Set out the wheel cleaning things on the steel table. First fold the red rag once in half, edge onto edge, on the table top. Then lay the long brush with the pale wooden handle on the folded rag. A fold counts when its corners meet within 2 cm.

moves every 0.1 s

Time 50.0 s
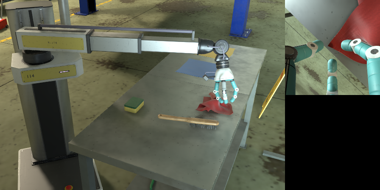C529 R599677564512589456534538586036t500474647i522513647m477513647e567621595

R499490500e499490500
hold
hold
hold
hold
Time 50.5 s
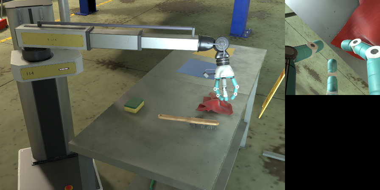C529 R599673564512589456534538586036t500474647i522513647m477513647e566618595

R499501503501503499500t500498500i502502500m498501500
R497502507503506498500t500494500i505503500m495503500
R494504513506509497500t500491500i508505500m492505500
R491505517508512497500t500489500i510506500m491506500
R489506520509514497500t500489500i510506500m490506500
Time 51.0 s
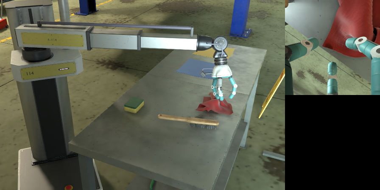C529 R596675570509592463549528583056t500463647i531518647m469518647e565618597

R489506522509515497500t500489500i510506500m490506500
R489505522509516498500t500490500i509505500m490505500
R489505522509517498500i507504500m493504500
R489505522509517498500
R489504522509516499500
